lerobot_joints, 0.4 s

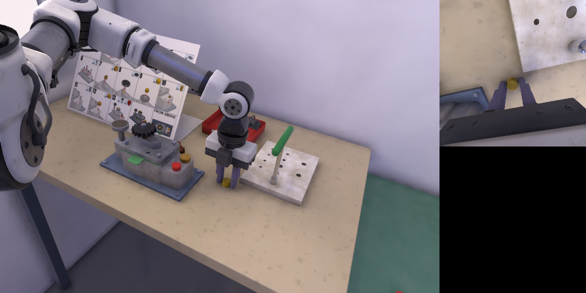R joints -39 99 108 118 91 70 -77, 645 -123 16, 0 0 -100, 0 -100 0, 27. Torso joints 660. Base. Camera 124 -335 517, 74 34 -58, 46 -88 7
{"j1.pos": -39.0, "j2.pos": 98.5, "j3.pos": 108.2, "j4.pos": 117.9, "j5.pos": 90.5, "j6.pos": 70.1, "j7.pos": -77.4, "grip.pos": 25, "t1.pos": 660.0, "forward.pos": 0.0, "left.pos": 0.0, "turn_left.pos": 0.0}

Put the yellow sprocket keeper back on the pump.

{"j1.pos": -39.0, "j2.pos": 98.6, "j3.pos": 108.1, "j4.pos": 117.9, "j5.pos": 90.4, "j6.pos": 70.2, "j7.pos": -77.4, "grip.pos": 0, "t1.pos": 660.0, "forward.pos": 0.0, "left.pos": 0.0, "turn_left.pos": 0.0}
